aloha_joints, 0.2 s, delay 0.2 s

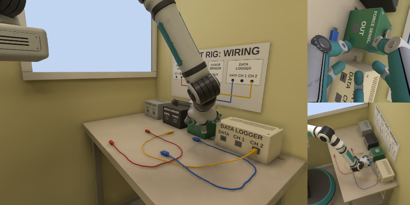R joints 43 73 78 -99 -54 98, 656 -281 117, 67 46 -58, 73 -57 39, 49, tips 0 -33 146, 31 -10 146, 19 26 146, -19 26 146, -32 -10 146. Torso joints 862. Camera 100 -670 315, 61 77 -20, 79 -62 1
[0.749, 1.266, 1.359, -1.736, -0.937, 1.716, 0.31, 0.000, -0.033, 0.146, 0.031, -0.010, 0.146, 0.019, 0.026, 0.146, -0.019, 0.026, 0.146, -0.032, -0.010, 0.146, 0.862]

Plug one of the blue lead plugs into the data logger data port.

[0.691, 1.367, 1.031, -2.234, -1.128, 2.052, 0.31, 0.000, -0.032, 0.147, 0.031, -0.010, 0.146, 0.020, 0.027, 0.147, -0.019, 0.026, 0.146, -0.032, -0.010, 0.146, 0.862]
